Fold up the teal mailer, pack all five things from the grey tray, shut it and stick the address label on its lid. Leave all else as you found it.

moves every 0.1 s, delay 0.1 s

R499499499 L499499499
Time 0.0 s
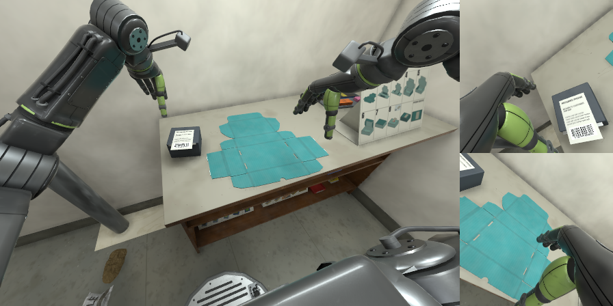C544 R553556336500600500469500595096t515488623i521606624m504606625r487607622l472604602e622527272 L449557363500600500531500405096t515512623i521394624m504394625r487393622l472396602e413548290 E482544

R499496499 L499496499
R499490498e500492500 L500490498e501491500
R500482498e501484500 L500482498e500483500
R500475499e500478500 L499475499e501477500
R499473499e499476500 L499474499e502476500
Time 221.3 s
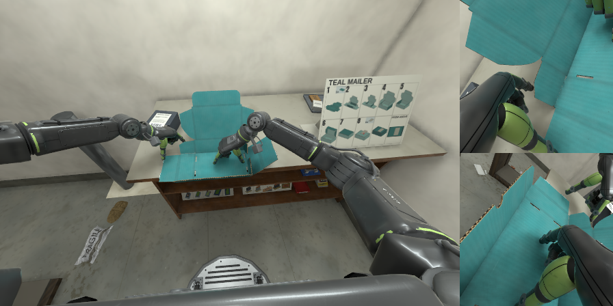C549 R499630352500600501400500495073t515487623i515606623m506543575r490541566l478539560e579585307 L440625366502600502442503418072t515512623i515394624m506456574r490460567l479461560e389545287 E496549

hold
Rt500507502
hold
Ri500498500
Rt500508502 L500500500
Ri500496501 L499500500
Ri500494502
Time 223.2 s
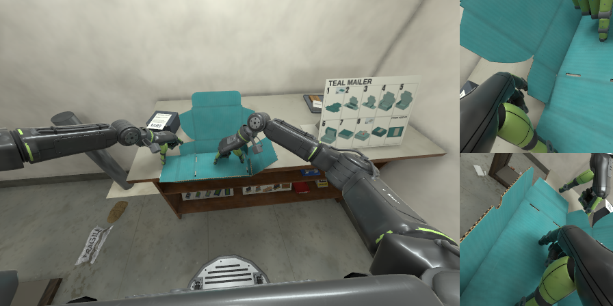C549 R499631352499600501400499495071t515487622i515603624m506543575r490541566l478539560e579586307 L441627360502600503443504418072t515512623i515393623m506456574r490460567l479461560e385547284 E496549

L507493483i501501501
Ri501489503 L510492485501500500500
R503508499 L512493486501500499500i501502501
L514493487501500499500
L515493489502501499500i501499500
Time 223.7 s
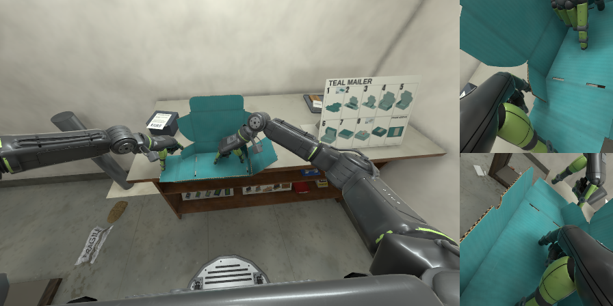C549 R499630352499600501400499495070t515488622i515602625m506543575r490541566l478539560e579585307 L444624351504600505443507418071t515512623i515396624m506456574r490460567l479461560e381546278 E496549

L516494491501500499500
L518496493500497500500
L520497495500496500500i500498500
L520498496501495500500
L520499498501494500500
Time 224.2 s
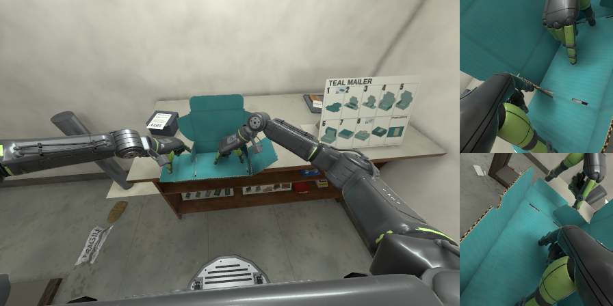C549 R499630352499600501400499495070t515488622i515602625m506543575r490541566l478539560e579585307 L453621347505600507446508416071t515512623i515396624m506456574r490460567l479461560e382548279 E496549

Ri501490502 L521500500500493500500
L520501502500493500500i501498500
Ri501491502 L518502504500492500500e514504516
L517504505500492500500
Ri501490502 L517505506500492500500i501499499
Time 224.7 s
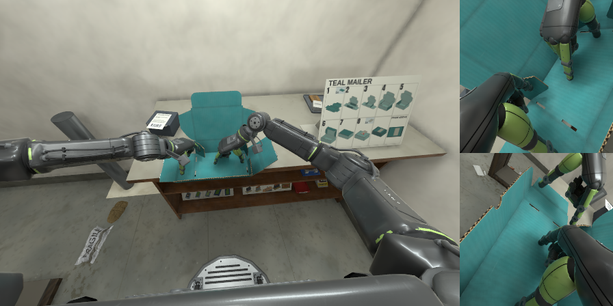C549 R499630352499600501400499495070t515488622i515602625m506543575r490541566l478539560e579585307 L463622347504600508458509410072t515512623i515394624m506456574r490460567l479461560e387551286 E496549

Ri500489503 L516506507500492500500
R503509498 L514505510500492500500
Ri500489502 L511505510500493501500i501500500
L508504509500495501500i500502501
R503509499t500504501i501491502 L505503505500497500500i500504502
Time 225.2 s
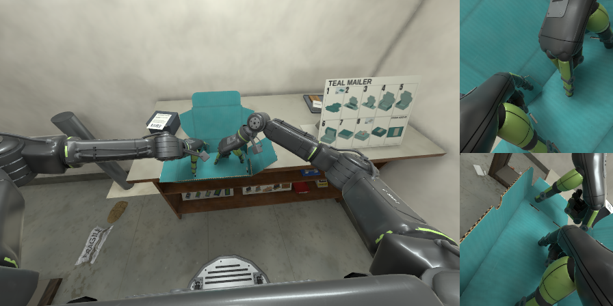C549 R499631352499600501400499495069t515488622i515601625m506543575r490541566l478539560e579586307 L470625352503600508472508404072t515512623i516394623m506456574r490460567l479461560e395556294 E496549

Ri501491502 Li500505502
Ri501490502 Li500505501
Li500504501
hold
Li499501500
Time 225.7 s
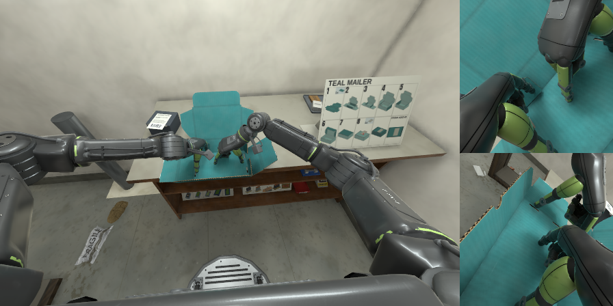C549 R499631352499600501400499495069t515488623i515601625m506543575r490541566l478539560e579586307 L471626353503600508474508404068t515512623i516401625m506456574r490460567l479461560e397557295 E496549

hold
L498497497500502500500
L494495494500504500500
L489493490500507500500i500501500
L485491488500509500500
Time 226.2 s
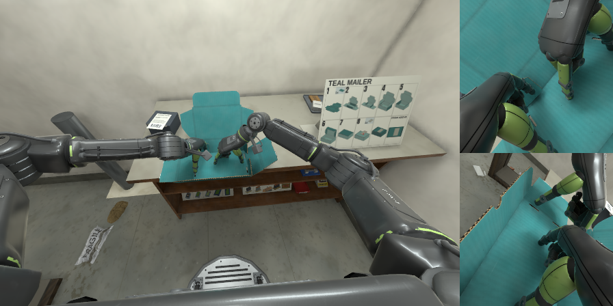C549 R499631352499600501400499495069t515488623i515602625m506543575r490541566l478539560e579586307 L470625352503600508471509405067t515512623i515403626m506456574r490460567l479461560e395556294 E496549

L481491489500510500500i500499500
Re500503499 L479494490500510500500i500492499e481488480
L477497492500509500500i500491498
L477498496500508500500
L476499499500506500500
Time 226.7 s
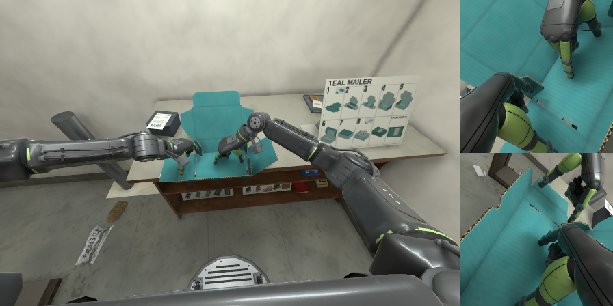C549 R499630353499600501400499495069t515488623i515601625m506543575r490541566l478539560e579585307 L459622347504600508455509411070t515512623i515397625m506456574r490460567l479461560e385551284 E496549

L476499502500504500500
L480500504499501500500
L487502503499498500500
L494502501
L498501500500499501500
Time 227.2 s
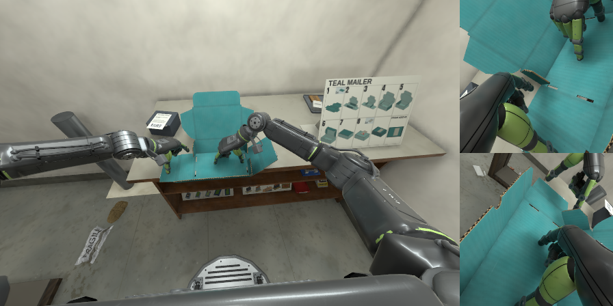C549 R499630353499600501400499495069t515488623i516601625m506543575r490541566l478539560e579585307 L448622348505600507451509413071t515512623i515395624m506456574r490460567l479461560e380549277 E496549

hold
hold
Ri500490502
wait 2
L502499499
hold
L502499500
